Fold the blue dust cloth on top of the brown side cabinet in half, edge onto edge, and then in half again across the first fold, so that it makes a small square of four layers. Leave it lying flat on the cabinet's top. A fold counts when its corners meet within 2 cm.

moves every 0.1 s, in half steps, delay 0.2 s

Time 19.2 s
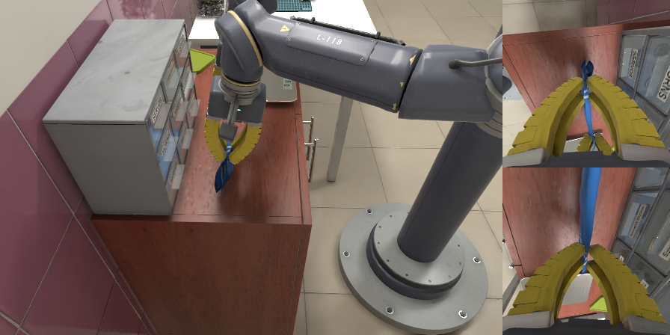C546 R487613415480598501402480505004e527563496 L485613376480598501402480505003e571550332

hold
R510512499503500511500 L510514499501500513500
R523524497503500523500 L521526499501500524500
R541530496501500530500 L541532496501500530500
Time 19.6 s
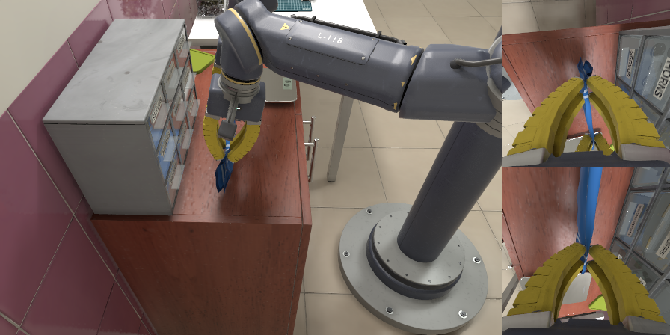C546 R487613415479598501402479505004e527563496 L485613376480598501402480505003e571550332

R548530497500500528500 L548530500501500530500
R557538497500500525500 L557538497503500525500
R558546496501500521500 L559546497503500520500
R559552497501500516500 L559552497501500516500
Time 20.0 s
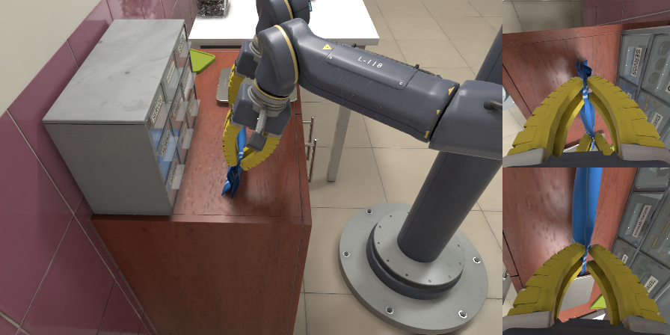C546 R494618415462593502408462505004e533569498 L492618375462592502408462505003e582560321

R558550496501500513500 L558552499500500511500
R549544499 L548544497
R540534497500500503531 L538532496500500503532
R521518499 L521518499
